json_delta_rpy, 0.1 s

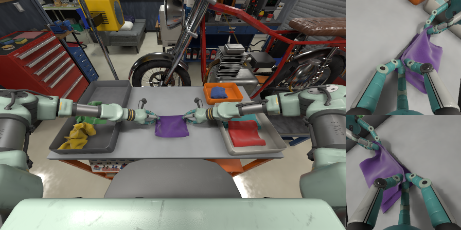R 516 -73 926, 30 74 -60, 40 -67 -63, 1, tips 0 -9 148, 8 5 149, 0 6 146. L 512 97 926, 31 -73 -60, -38 -68 63, 0, tips 0 9 148, 5 -5 148, -3 -7 148. Base. Head 0 52. Camera 102 0 1488, 61 0 -79, 0 -100 0

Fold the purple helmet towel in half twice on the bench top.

{"right": {"position": {"x": 0.8, "y": -0.4, "z": -3.3}, "rotation": {"roll": -0.4, "pitch": 0.8, "yaw": -0.2}, "grip": 0.09}, "left": {"position": {"x": 1.3, "y": 0.3, "z": -2.6}, "rotation": {"roll": 0.3, "pitch": 0.8, "yaw": 0.3}, "grip": 0.09}}
